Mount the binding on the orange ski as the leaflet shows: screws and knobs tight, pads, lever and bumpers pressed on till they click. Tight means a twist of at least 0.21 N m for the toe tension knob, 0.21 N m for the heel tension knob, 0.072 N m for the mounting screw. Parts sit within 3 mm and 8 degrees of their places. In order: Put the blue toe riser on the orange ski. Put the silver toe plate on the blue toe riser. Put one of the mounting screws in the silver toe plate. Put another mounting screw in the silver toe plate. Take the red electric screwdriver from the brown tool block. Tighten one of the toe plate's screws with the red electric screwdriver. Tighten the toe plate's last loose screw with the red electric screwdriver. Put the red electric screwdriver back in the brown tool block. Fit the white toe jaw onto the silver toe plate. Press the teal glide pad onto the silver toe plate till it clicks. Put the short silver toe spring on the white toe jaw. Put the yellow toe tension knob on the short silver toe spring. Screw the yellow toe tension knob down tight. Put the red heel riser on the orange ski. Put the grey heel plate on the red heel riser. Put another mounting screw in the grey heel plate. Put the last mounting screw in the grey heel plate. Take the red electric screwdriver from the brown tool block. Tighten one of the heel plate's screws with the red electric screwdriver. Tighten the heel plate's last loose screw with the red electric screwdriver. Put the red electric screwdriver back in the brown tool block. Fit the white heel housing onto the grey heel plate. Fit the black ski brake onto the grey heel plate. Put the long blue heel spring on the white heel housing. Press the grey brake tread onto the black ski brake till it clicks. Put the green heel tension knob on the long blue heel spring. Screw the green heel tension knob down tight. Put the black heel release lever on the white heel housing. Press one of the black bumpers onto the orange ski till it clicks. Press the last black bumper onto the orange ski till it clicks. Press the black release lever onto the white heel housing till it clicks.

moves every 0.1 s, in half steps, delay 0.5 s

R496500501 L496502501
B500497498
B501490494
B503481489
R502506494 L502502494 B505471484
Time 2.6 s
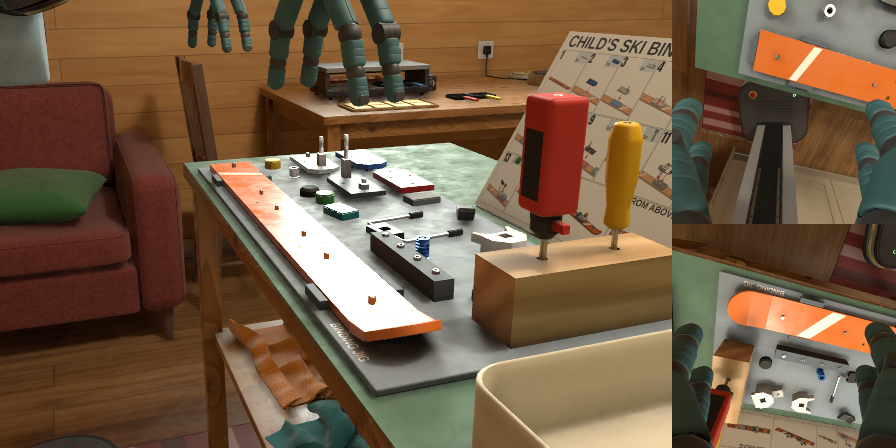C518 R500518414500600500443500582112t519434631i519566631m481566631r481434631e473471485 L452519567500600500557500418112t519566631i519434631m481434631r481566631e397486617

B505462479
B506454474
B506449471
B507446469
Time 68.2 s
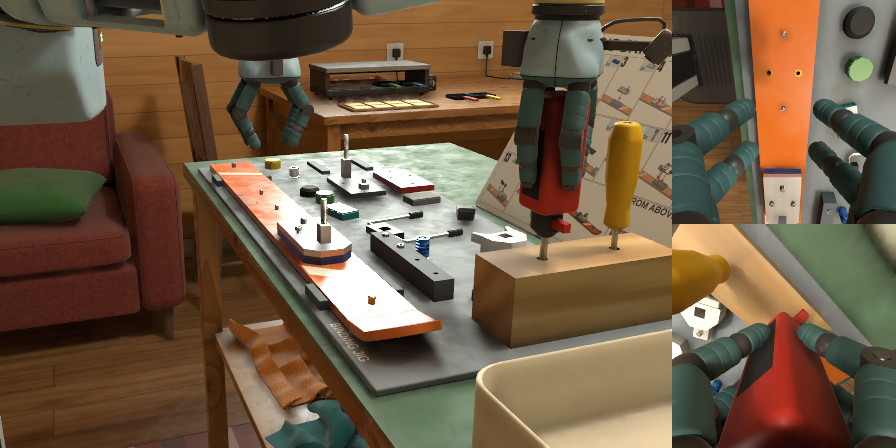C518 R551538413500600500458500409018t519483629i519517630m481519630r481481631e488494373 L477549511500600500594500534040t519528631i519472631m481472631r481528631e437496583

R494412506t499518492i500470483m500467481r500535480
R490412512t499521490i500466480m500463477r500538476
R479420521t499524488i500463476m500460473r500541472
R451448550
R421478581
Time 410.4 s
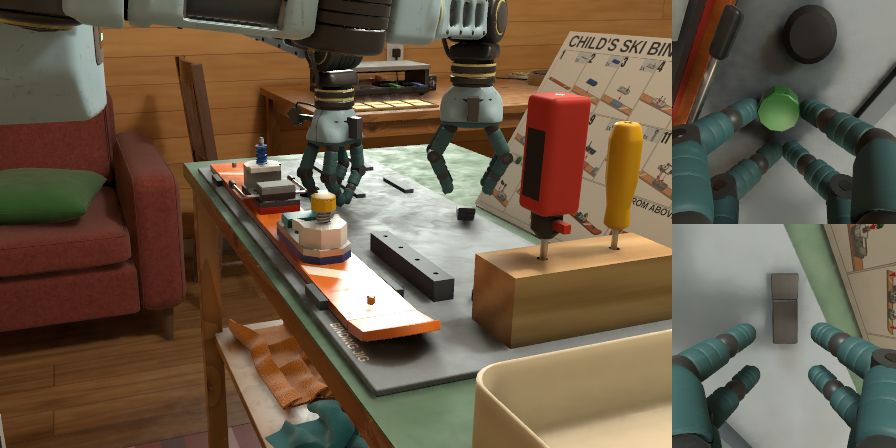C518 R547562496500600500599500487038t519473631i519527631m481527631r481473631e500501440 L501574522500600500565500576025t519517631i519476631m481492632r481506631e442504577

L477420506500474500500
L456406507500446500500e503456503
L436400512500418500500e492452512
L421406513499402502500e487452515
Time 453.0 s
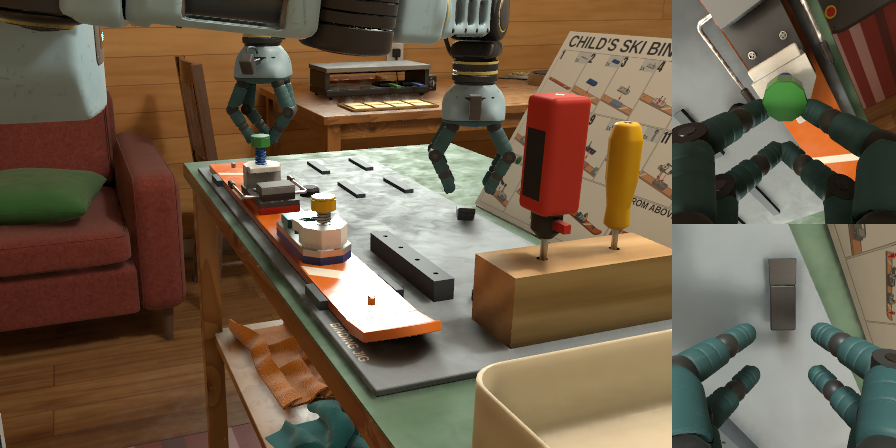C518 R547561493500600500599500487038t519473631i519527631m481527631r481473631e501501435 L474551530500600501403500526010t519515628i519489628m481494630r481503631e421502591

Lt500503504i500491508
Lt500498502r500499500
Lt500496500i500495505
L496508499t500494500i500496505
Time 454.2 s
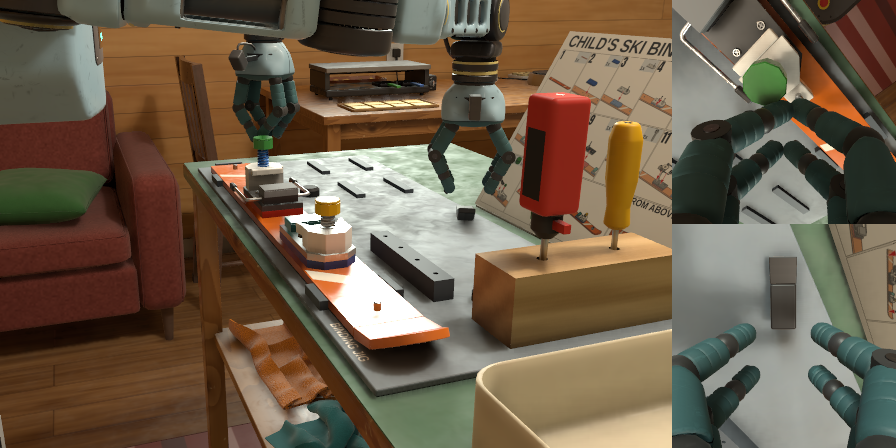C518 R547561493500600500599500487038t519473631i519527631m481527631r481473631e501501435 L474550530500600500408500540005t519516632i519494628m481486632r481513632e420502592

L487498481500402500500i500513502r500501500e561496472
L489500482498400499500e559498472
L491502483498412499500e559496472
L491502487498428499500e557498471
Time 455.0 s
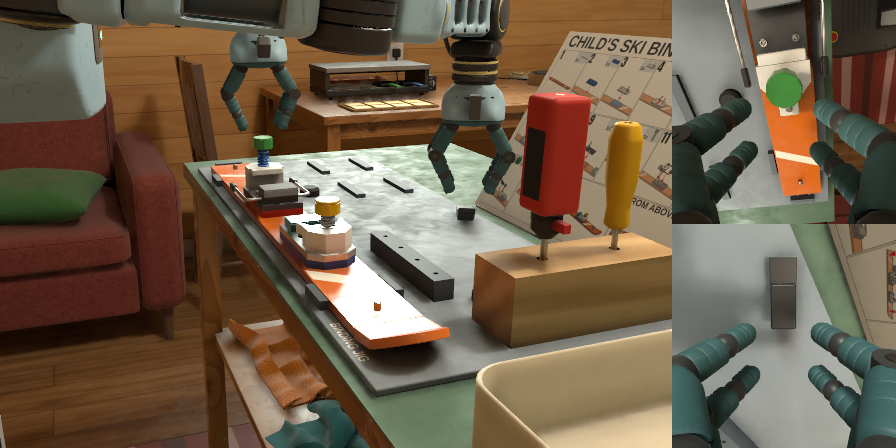C518 R547561493500600500599500487038t519473631i519527631m481527631r481473631e501501435 L472545526500600501403500474042t519528632i519470631m481471631r481529631e423500591

hold
hold
L497514503
L496526505
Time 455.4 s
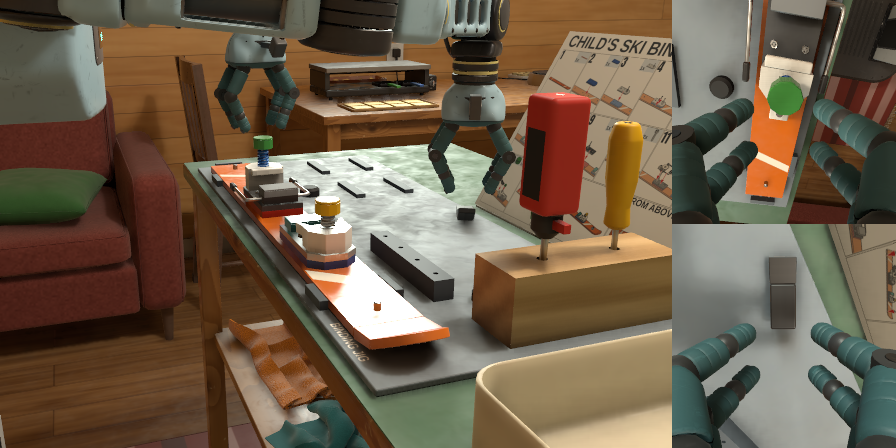C518 R547561493500600500599500487038t519473631i519527631m481527631r481473631e501501435 L472545524500600501413500451041t519528632i519471631m481471631r481529631e424500590

L496534505
L496536505
L496528505
L497518503498500499500
hold
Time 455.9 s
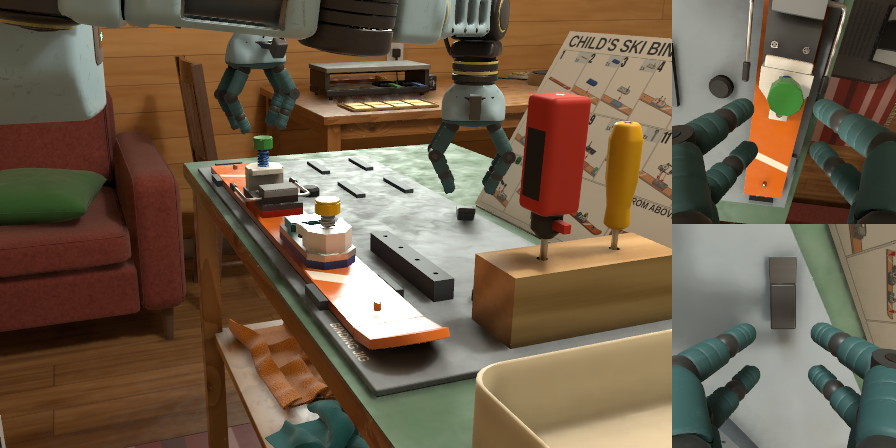C518 R547561493500600500599500487038t519473631i519527631m481527631r481473631e501501435 L472546524500600501413500451041t519528632i519471631m481471631r481529631e424501590

Lt500494500i500505500m500505500r500495500
hold
Lt500494500i500505500m500505500r500495500
Lt500494500i500505500m500505500r500495500
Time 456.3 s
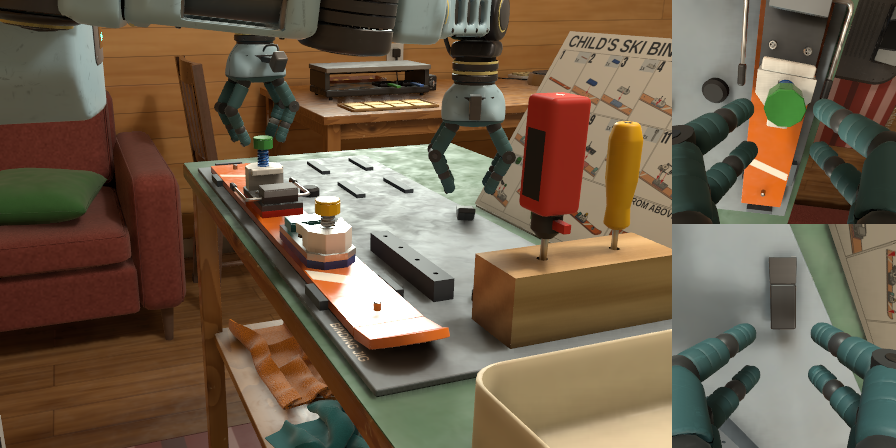C518 R547561493500600500599500487038t519473631i519527631m481527631r481473631e501501435 L471550524500600501413500451041t519528632i519471631m481471631r481529631e423502590

Lt500494500i500505500m500505500r500495500
Lt500499500i500505500m500505500r500495500
Lt500500499i500505500m500505500r500495500
Li500501500m500505500r500495500
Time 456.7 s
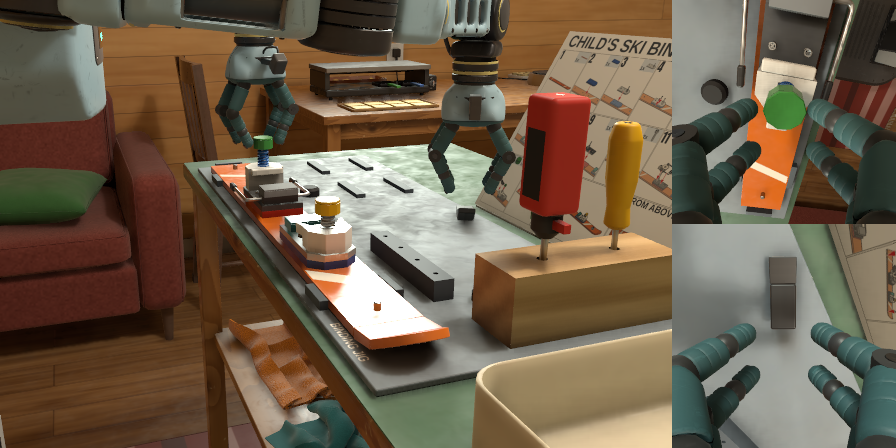C518 R547561493500600500599500487038t519473631i519527631m481527631r481473631e501501435 L471551524500600500413500451032t519523632i519475631m481475631r481525631e423502590

Lm500505500r500495500
Lm500505500r500495500
Lm500505500r500495500
Lm500505500r500495500
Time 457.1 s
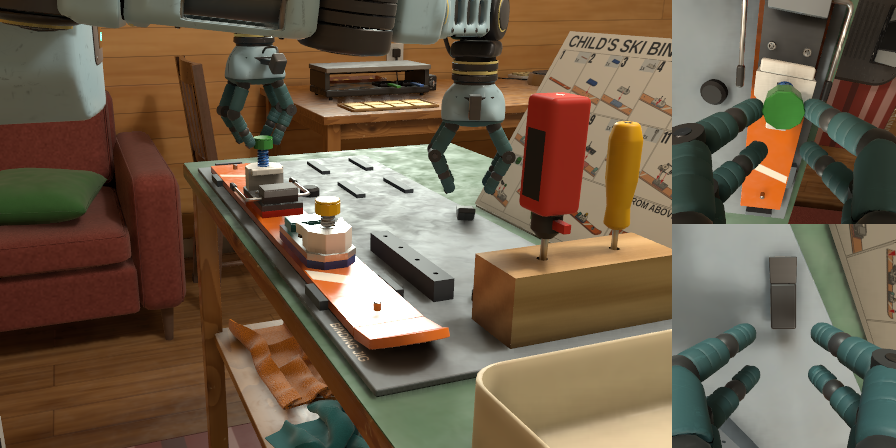C518 R547561493500600500599500487038t519473631i519527631m481527631r481473631e501501435 L471551524500600500413500451026t519521632i519479632m481481631r481519631e423502590

Lm500505500r500495500
Lm500505500r500495500
Lm500505500r500495500
Lm500505500r500495500
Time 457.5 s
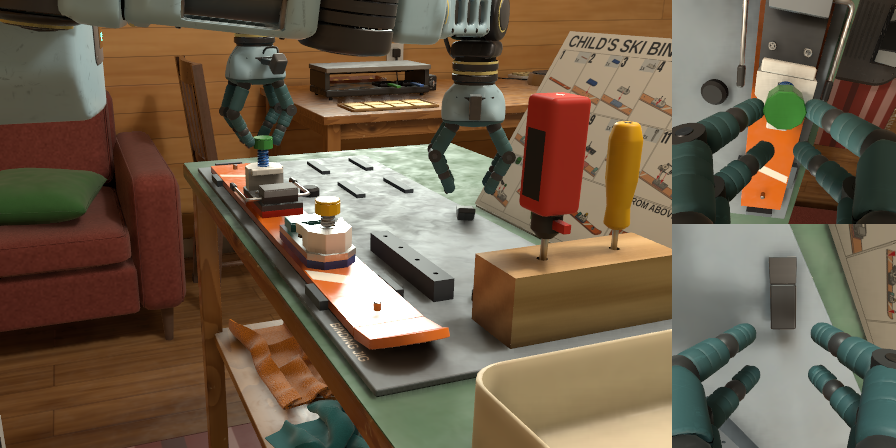C518 R547561493500600500599500487038t519473631i519527631m481527631r481473631e501501435 L471551524500600500413500451027t519522631i519479632m481485631r481515631e423502590

Lt500495499i500509497m500507497r500493497
Lt500482494i500528488m500523486r500477486
Lt500472486i500541475m500536471r500464471
L496502505t500469483i500544470m500538466r500461466
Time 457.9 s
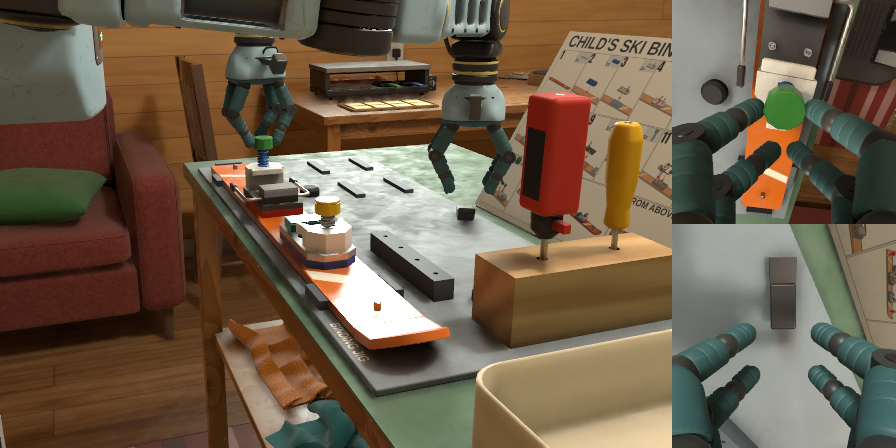C518 R547561493500600500599500487038t519473631i519527631m481527631r481473631e501501435 L471551524500600500413500451027t519522631i519479632m481491631r481509631e423502590

L495500509t500469483m500538467
L493500515
L492500519i500544469
L491500522
L491500524
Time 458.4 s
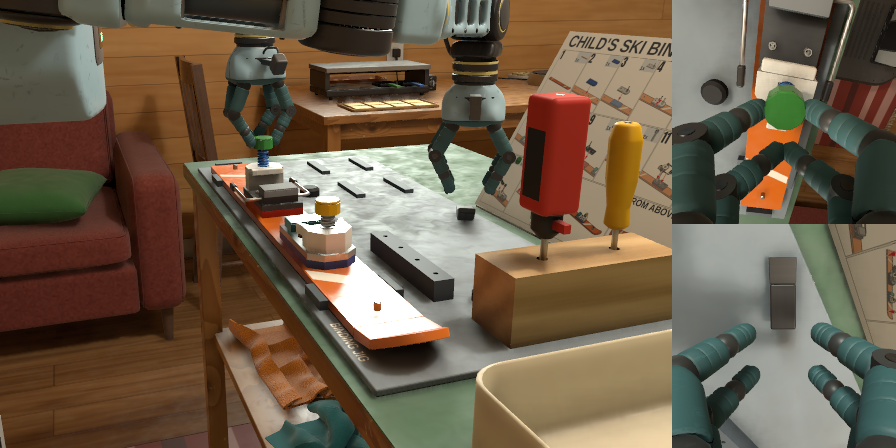C518 R547561493500600500599500487038t519473631i519527631m481527631r481473631e501501435 L471551524500600500413500451021t519519630i519482631m481495630r481505630e423502590

L491500524500502500500
L494500519500514500500
L500500515499530502500
L503500511498542501500
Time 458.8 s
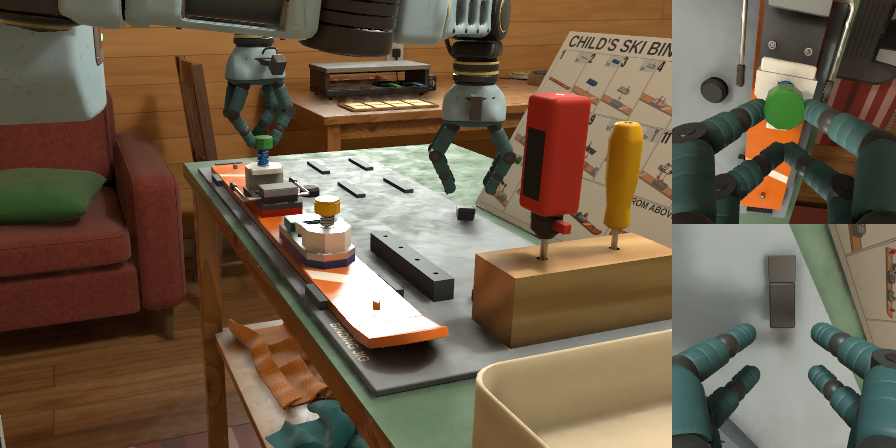C518 R547561493500600500599500487038t519473631i519527631m481527631r481473631e501501435 L471551525500600500413500451020t519519630i519482631m481496630r481505630e422502591

L505500510498550499500
L505500510498552499500
L506500508500550500500
L504500507500538500500
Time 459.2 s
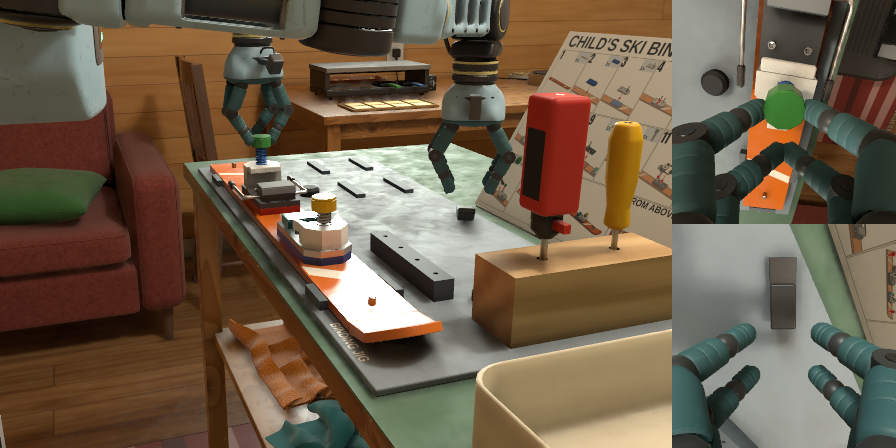C518 R547561493500600500599500487038t519473631i519527631m481527631r481473631e501501435 L470551527500600501411501454020t519519630i519482631m481496630r481505630e419502592

hold
hold
L498500506498508499500
hold
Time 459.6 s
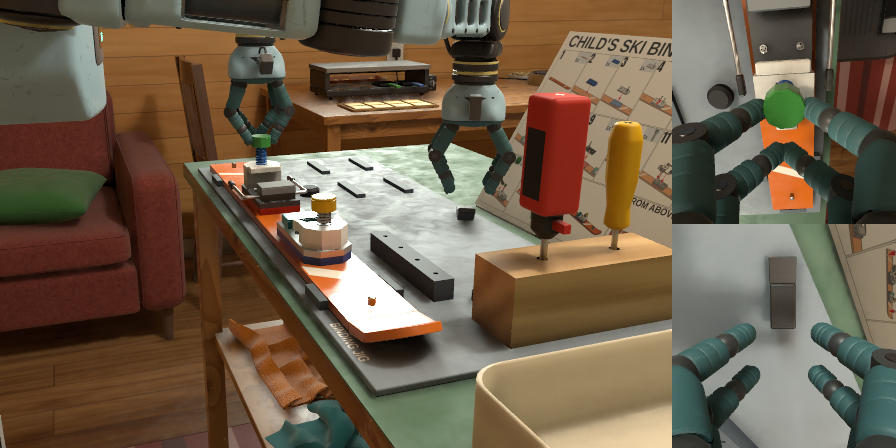C518 R547561493500600500599500487038t519473631i519527631m481527631r481473631e501501435 L472551528500600500402500479021t521519630i519482631m481496630r481505630e420502592

hold
hold
R500516513 Lt498476489i501536479m500531477r500469477
R502534521 Lt499492497i500513495m500512494r500488494
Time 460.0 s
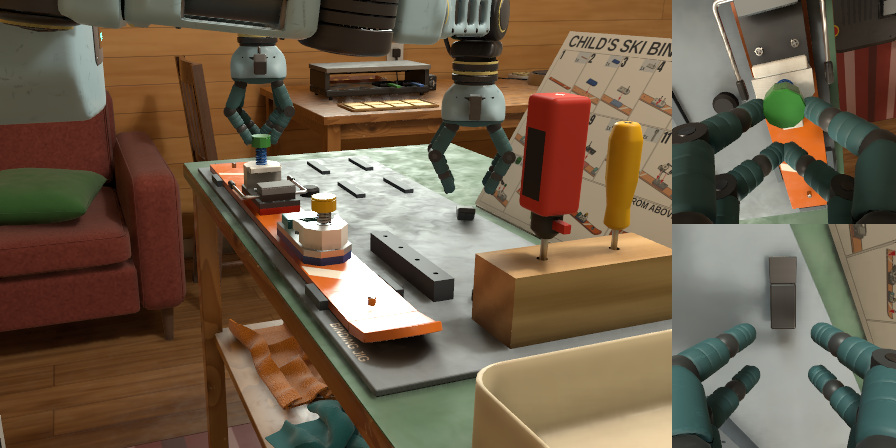C518 R547561493500600500599500487038t519473631i519527631m481527631r481473631e501501435 L472551528500600501401500488021t521519630i519482631m481496630r481505630e420502592

R501552523 Lt500501500i500499500m500499500r500501500
R500562519 Lt500503500i500497500m500497500r500503500
R498558512 Lt500505500i500495500m500495500r500505500
R500550506t500504500i500495500m500495500r500505500 L497500503t499513500i500488499m500480500r500520500
R501532504 L498486501t498513501i500488500m500480501r500520501
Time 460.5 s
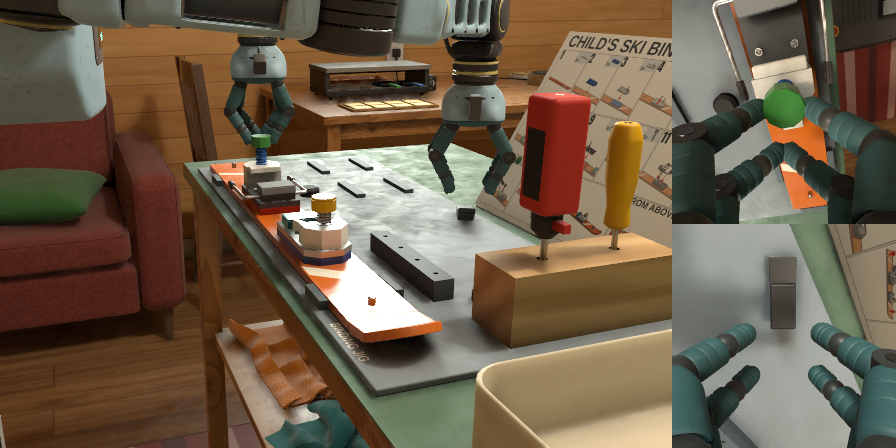C518 R547561493500600500599500487038t519473631i519527631m481527631r481473631e501501436 L472551528500600500401500488021t521519630i519482631m481495630r481505630e420502592

Rt500504500r500505500 L497472503t498506501i500494500m500483501
Rt500504500i500495500m500495500r500505500 L497462503t499498500i500499500m500491500r500509500
R499504504t500504500i500496500m500495500r500505500 L496462505i500502500
Rt500504500i500496500r500505500 L499472504
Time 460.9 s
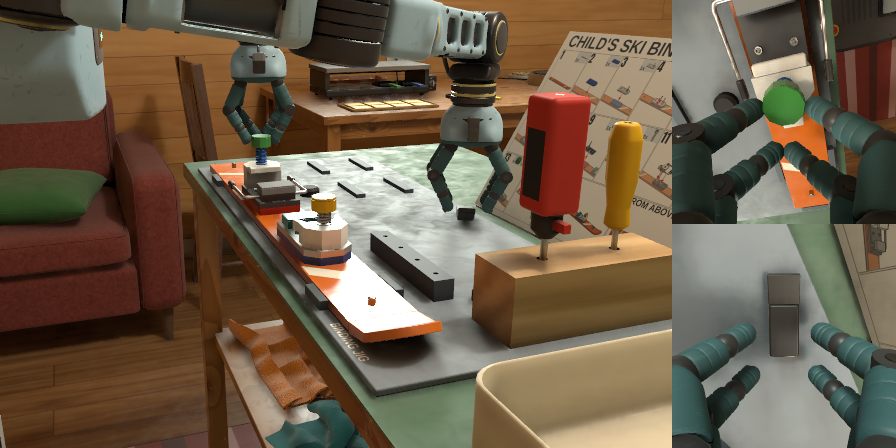C518 R547570496500600500599500487038t519473631i519527631m481527631r481473631e499505441 L472551529500600500401500489028t521523630i519478631m481492630r481508630e420502592

Rt500504500i500496500m500495500r500505500 Lm500499500
Rt500504500i500496500m500496500r500505500
Rt500499500i500501500m500496500r500505500 L497500503
Ri500501500m500496500r500505500
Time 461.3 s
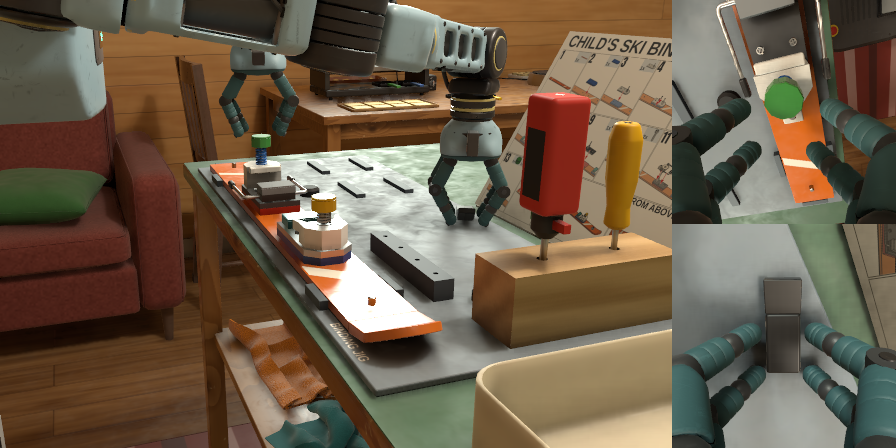C518 R547573496500600500599500487029t519477631i519522631m481522631r481478631e498506442 L472547528500600500401500490047t519532631i519469631m481473631r481527631e420500592

Rm500496500r500505500
Rm500496500r500505500
Rm500496500r500505500
Rm500496500r500505500
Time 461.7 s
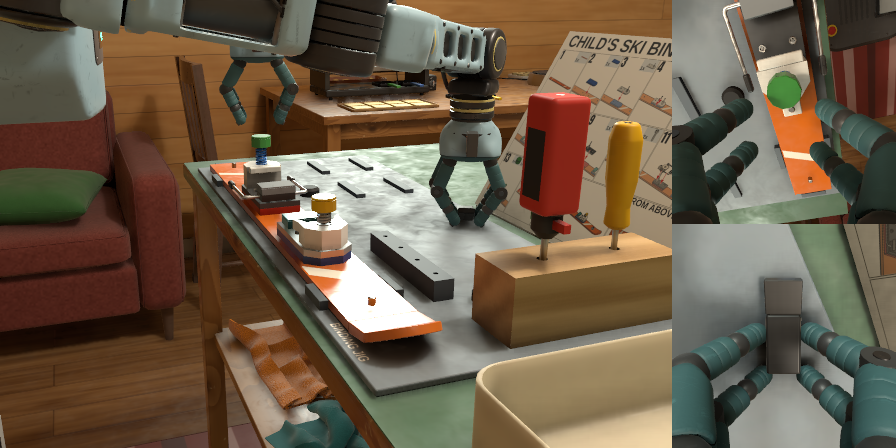C518 R547574496500600500599500487022t519481631i519519631m481517631r481484631e498506442 L472543528500600500401500490043t519529631i519470631m481472631r481529631e420499592

Rm500496500r500505500
Rm500496500r500504500
Rm500495500
Ri500498499m500499499r500502499
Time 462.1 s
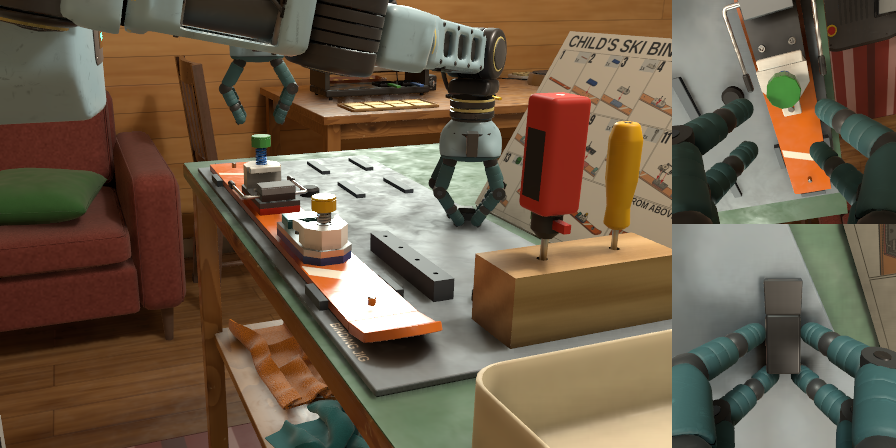C518 R547574496500600500599500487024t519480631i519520631m481513631r481489631e498506442 L472543528500600500401500490043t519529631i519470631m481472631r481529631e420499592

Rt500513496i500479492m500481490r500520489
Rt500504501i500495500m500496500r500502500
Rt500503499i500494498m500493497r500508496
Rt500515494i500477489m500476486r500524485
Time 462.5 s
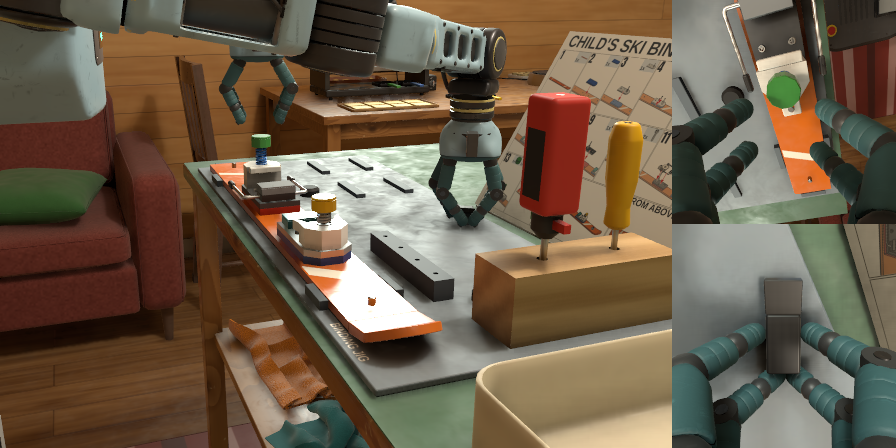C518 R547574496500600500599500487024t519480631i519520631m481509631r481494631e498506442 L472543528500600500401500490043t519529631i519470631m481472631r481529631e420499592

Rt500526486i500461475m500463470r500538469
Rt500529483i500458470m500460464r500541463
Rt500529484i500458470m500460465r500541463
Rt500528485
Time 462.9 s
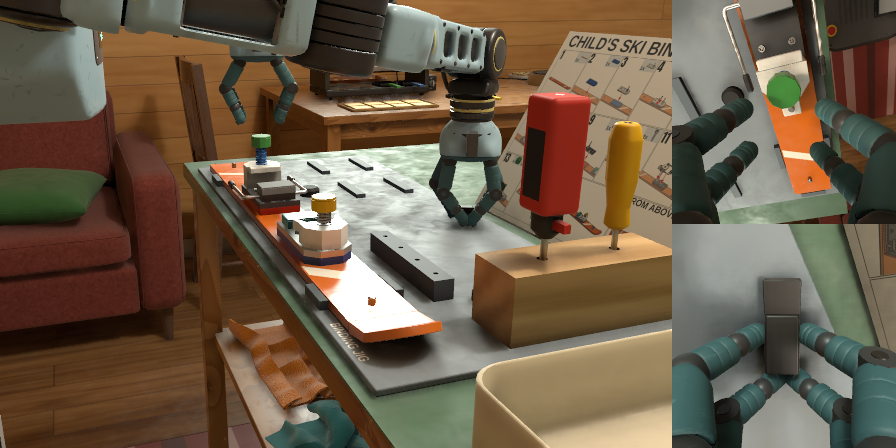C518 R547574496500600500599500487020t519481631i519517631m481507631r481496631e498506442 L472543528500600500401500490043t519529631i519470631m481472631r481529631e420499592

Rt500527485
hold
hold
R497488503500504500500 L519502518t499502500i500499500m500497500r500502500
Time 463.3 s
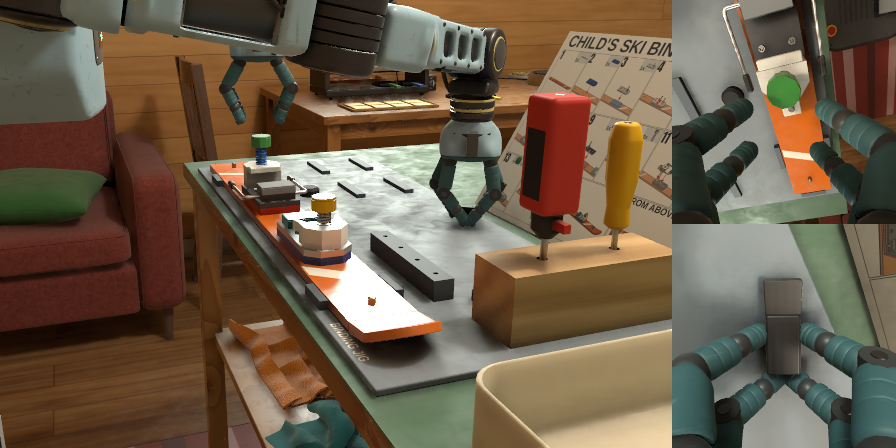C518 R547574496500600500599500487017t519483630i519516630m481505630r481496631e498506442 L472543528500600500401500490043t519529631i519470631m481472631r481529631e420499592

R489474503500510500500 L545502537500502500500
R458474506500532500500 L576514559r500502500
R423482512499556502500 L594534570i500499500
R383494514499586502500 L585568565500502500500
R354500518499606502500 L564596551501502498500
R340504518499616502500 L534602531
